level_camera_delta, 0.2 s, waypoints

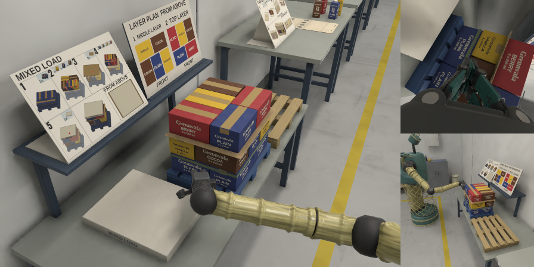R -9 856 994, -7 35 93, -3 -94 35, 0. Base. Camera 1040, 0 56 83, 100 0 0

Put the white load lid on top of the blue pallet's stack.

R484514500490483499500 B500500500
